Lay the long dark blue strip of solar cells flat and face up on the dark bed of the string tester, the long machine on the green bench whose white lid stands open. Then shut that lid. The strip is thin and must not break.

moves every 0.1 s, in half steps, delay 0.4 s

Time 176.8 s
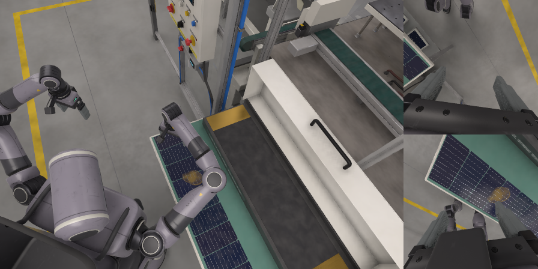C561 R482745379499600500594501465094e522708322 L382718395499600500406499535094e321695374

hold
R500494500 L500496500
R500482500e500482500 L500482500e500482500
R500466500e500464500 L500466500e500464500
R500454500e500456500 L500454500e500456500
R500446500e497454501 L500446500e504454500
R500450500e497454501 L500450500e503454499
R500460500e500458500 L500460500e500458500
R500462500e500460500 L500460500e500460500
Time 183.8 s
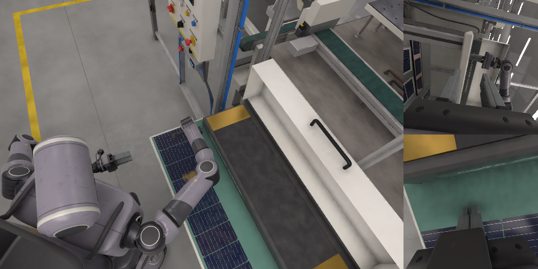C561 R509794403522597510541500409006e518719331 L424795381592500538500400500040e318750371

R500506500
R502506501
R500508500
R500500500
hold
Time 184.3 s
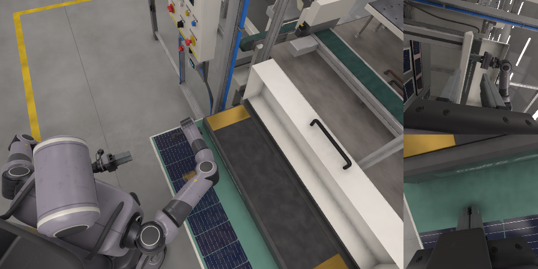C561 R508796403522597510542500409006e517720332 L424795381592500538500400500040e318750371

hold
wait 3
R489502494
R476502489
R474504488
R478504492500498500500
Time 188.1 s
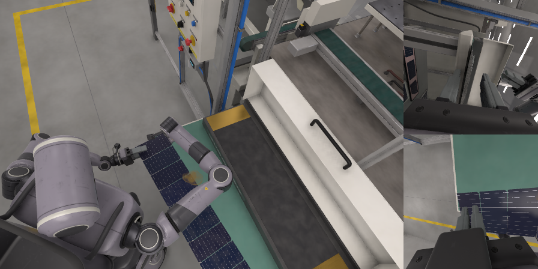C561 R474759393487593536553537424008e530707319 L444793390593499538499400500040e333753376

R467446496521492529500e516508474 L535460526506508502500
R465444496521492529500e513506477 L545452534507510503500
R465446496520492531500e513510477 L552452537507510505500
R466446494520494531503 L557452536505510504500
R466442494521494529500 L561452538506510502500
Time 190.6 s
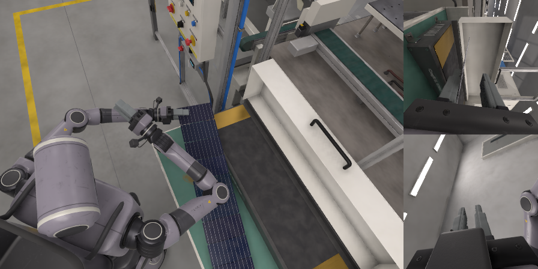C561 R432681382426453547450586509019e522742320 L498751418600503507505402480040e383719386

R491470484517494530500
R497480486515494529500
R500490487512494526500
R502494490509494521500
R501496492505496515500
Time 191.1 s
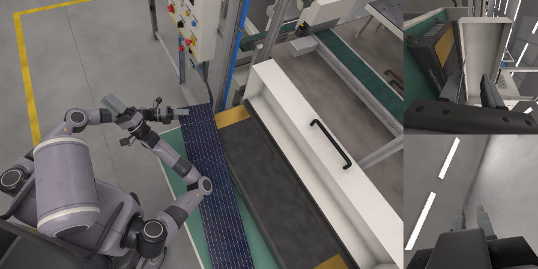C561 R427668379441426532427566519023e508749327 L498751418600503507505402480040e383719386

R502498494504498508500
R501500498501500503504
R500500500
hold
R500500500500500500497
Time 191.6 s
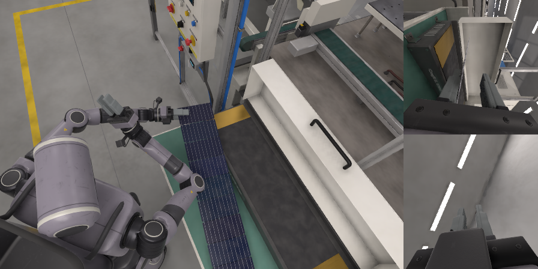C561 R427665376456413523415549521022e503751329 L497751418600503507505402480040e383719386

hold
hold
hold
R503502497502498507500
R507504492505496515500
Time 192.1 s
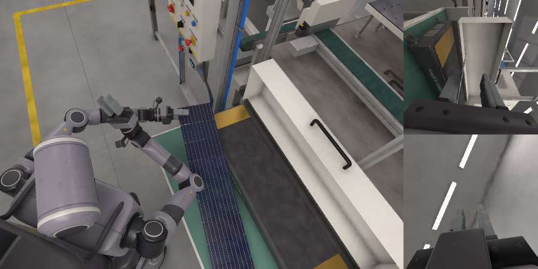C561 R427666376456413523415548521026e502751329 L497751418600503507505402480040e383719386

R513512488506496524500
R518518485508494529503
R523526483509492533500
R530534481506492534504
R537546482506490536500
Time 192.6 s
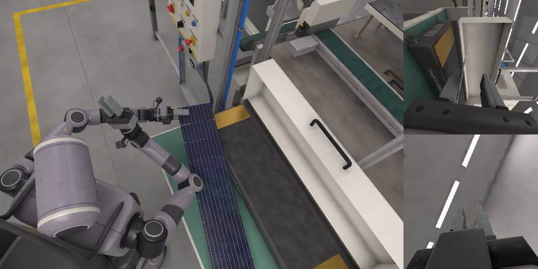C561 R428666375462410520411541520024e500754329 L498751418600503507505402480040e383719386

R541552481506490536500
R543558482504492536500
R544562480502492535500
R546564481504490536500
R545564483504490536503
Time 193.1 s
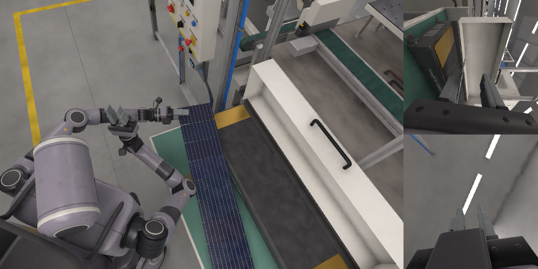C561 R437676370492401512402510515028e493763324 L498751418600503507505402480040e383719386

R547566483503490537500
R547566481503490537504
R548566481503490537500
R547566483501492537500
R546566485501492537500
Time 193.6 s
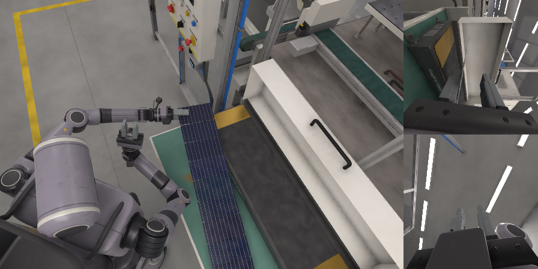C561 R450695365527404510404474505028e487772315 L498751418600503507505402480040e383719386

R544566485504492536500
R545568483504490536500
R547568483503490537504
R544568485503492537500e481518459
R542570486502492535500e470520450
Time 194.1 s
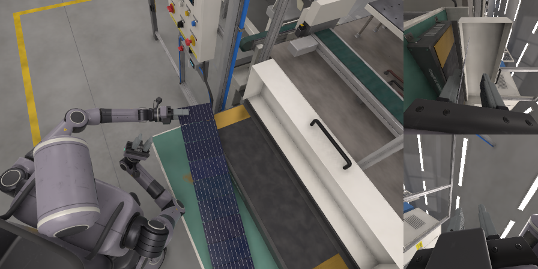C561 R461711360554416512416446498032e482779306 L497751418600503507505402480040e383719386

R544570485501490537500e468520443
R544570485503490537500e485514454
R542572484503490537500e499508463
R542572486502492535503
R542572486502492535500e510506467
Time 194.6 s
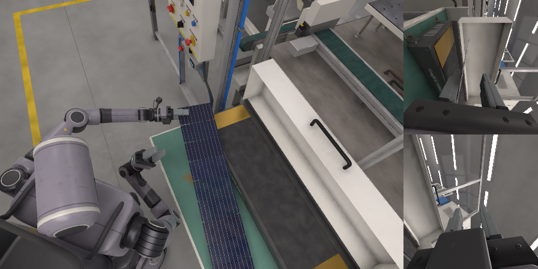C561 R473731356577438515439422490036e476784294 L497751418600503507505402480040e383719386

R542572484503492537500e518504468
R540568485504490536500e522502470
R537566486503492533500e524502470
R530558488501492530500e518502470
R525548490501494526505e511500470
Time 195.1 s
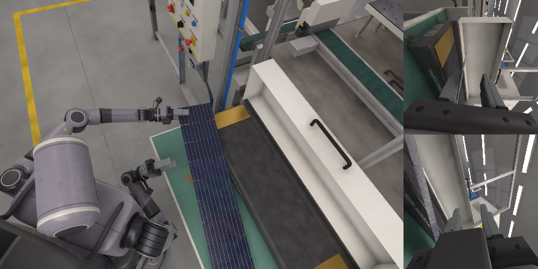C561 R485750352592466521470406483039e478786284 L497751418600503507505402480040e383719386

R519536494499496519500
R514526497500496513500
R507514498
R503504499501500503496
hold
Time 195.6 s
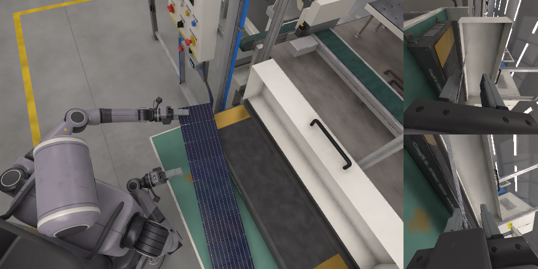C561 R493766348596492527498402479039e482786276 L497751418600503507505402480040e383719386

hold
R500500500500500500507
hold
hold
hold
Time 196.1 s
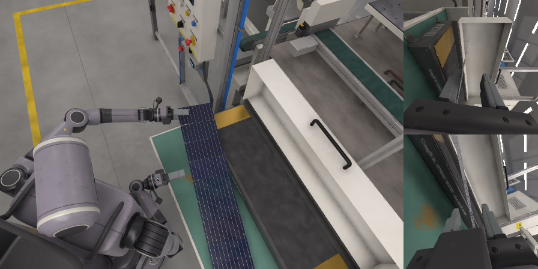C561 R495768348596496528502402479044e483786275 L497751418600503507505402480040e383719386

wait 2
R512502490e503500482
R527506478e510498463
R542508467e513496443
R553510460e517492432
R557510457e513488426
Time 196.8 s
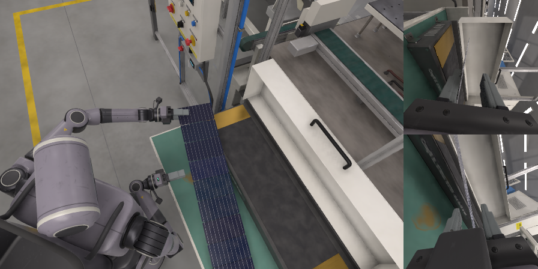C561 R496768347596496528502402479041e483786274 L497751418600503507505402480040e383719386

R555510456e506484426
R546510462500498500500e512484440
R537508469e522484457
R530506477e523486472
R522504482e517488483
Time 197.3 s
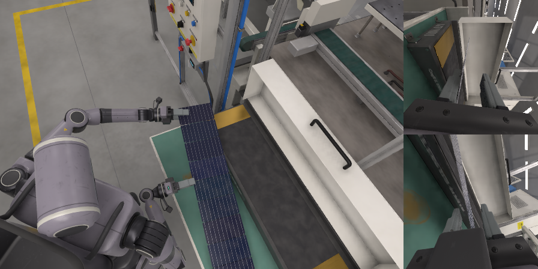C561 R509771337596496529502402479041e486783256 L498751418600503507505402480040e383719386

R512502492e507494492
Re501498498
R500500500
R498502499499500502468
hold
